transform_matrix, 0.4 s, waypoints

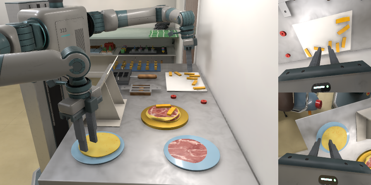R 496 -384 51, 0 4 -100, 0 100 4, 36. L 595 350 81, 13 3 -99, -34 94 -1, 29. Camera 913 -831 478, -43 81 -41, 89 46 -2
right matrix: -1.000 -0.002 0.001 0.496 -0.001 0.999 0.043 -0.384 -0.001 0.043 -0.999 0.051; gripper: 0.036
left matrix: -0.931 -0.341 0.126 0.595 -0.340 0.940 0.035 0.350 -0.130 -0.010 -0.991 0.081; gripper: 0.029

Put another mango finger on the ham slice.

right matrix: -1.000 -0.002 0.001 0.497 -0.002 0.999 0.042 -0.384 -0.001 0.042 -0.999 0.051
left matrix: -0.952 -0.275 0.135 0.596 -0.273 0.962 0.035 0.381 -0.140 -0.004 -0.990 0.044
